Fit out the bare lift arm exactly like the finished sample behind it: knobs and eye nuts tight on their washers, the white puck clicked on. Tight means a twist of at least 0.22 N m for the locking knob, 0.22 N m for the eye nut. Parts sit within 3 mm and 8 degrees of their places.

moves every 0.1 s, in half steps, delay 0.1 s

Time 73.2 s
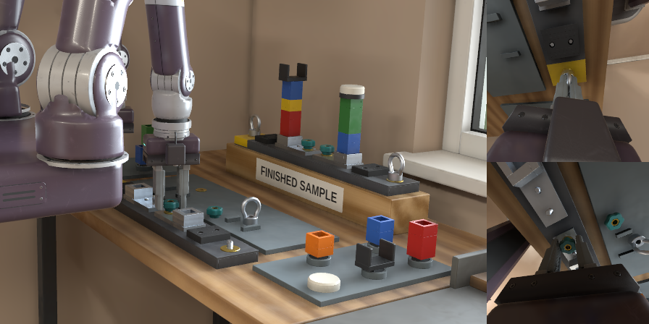C512 R470594603500600499598500518031e460472579 L434591660500600500401500488008e417468642

R497500496500564500500 L498498500502566500500
hold
hold
R497500496498500500500
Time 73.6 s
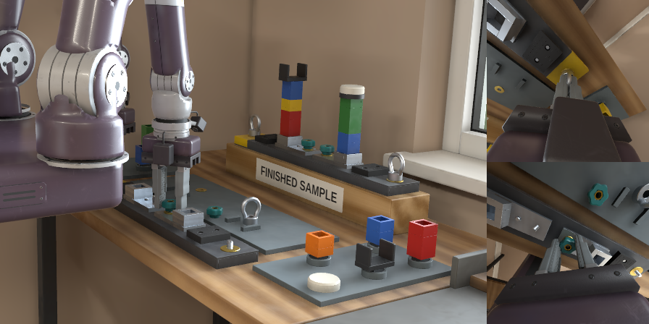C512 R470594603500600500595500468031e460472579 L434591660500600500407500537008e417468642

hold
hold
R497500496500546500500
R497500496500596500500 L498498500502500500540
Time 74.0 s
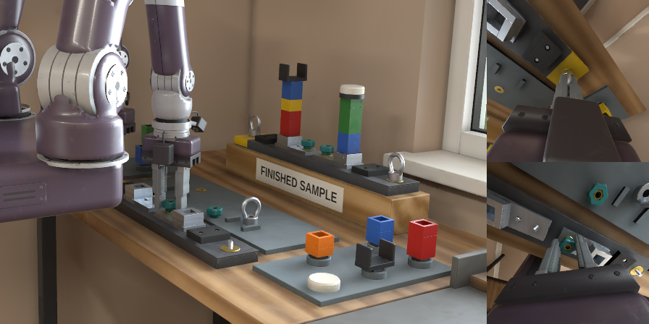C512 R470594603500600499594500467031e460472579 L434591660500600500407500537008e417468642

R497500496500612500500 L498498500502500500540
R498500498500612500500 L498498498500500500531
R498500498500612502500
R498500498500612500500 L500498498500492500500
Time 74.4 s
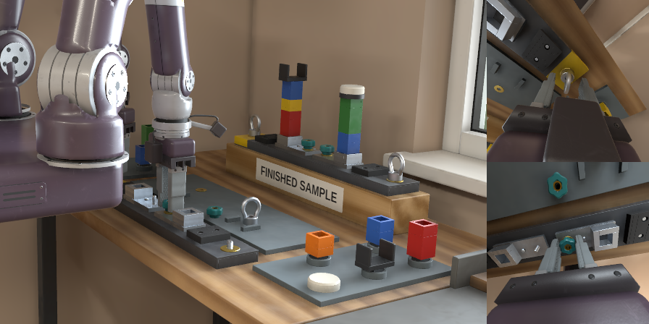C512 R470594603500600499542499409031e460472579 L434591660500600501407500537055e417468642

R498500498500614500500 L500500498500452500500
R498500498502612500500 L500500498500410500500
R498500498502614500500 L500498498500392500500
R498500498502614500500 L498498498500390500500
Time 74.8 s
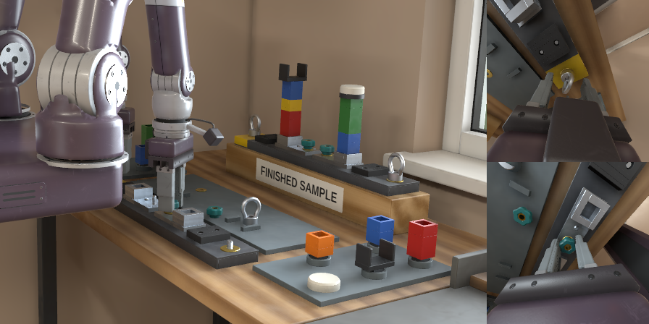C512 R470594603500600499458499409031e460472579 L434591660500600500400500502056e417468642

R498500498502612500500 L498498498500390500500
R498500500502604500500 L500498498502390500500
R498500500500566500500 L500498498500388500500
R498500500500522500514 L500498498500388500500
